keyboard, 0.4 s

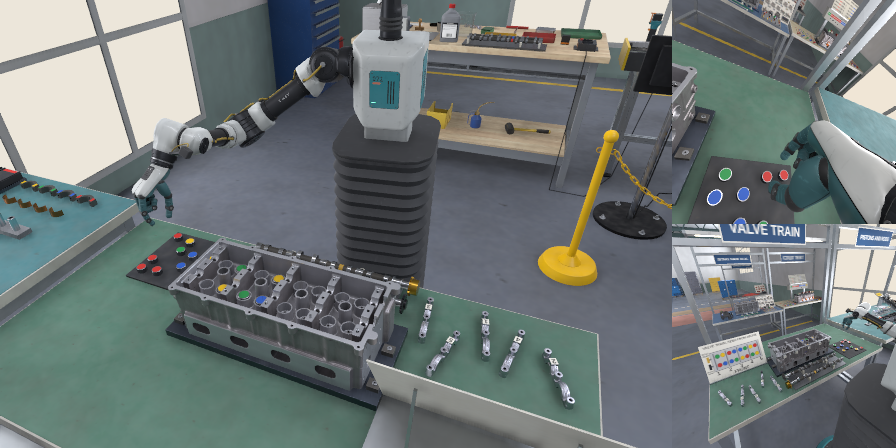R -488 667 1019, 10 99 -10, -71 0 -71, 19, tips 15 23 124, 15 71 126, 7 44 73, -10 41 66, -22 39 60. Base. Camera 853, -1 57 82, 100 3 0

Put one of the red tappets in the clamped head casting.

> a54 f55 w33 i4 e15 j3
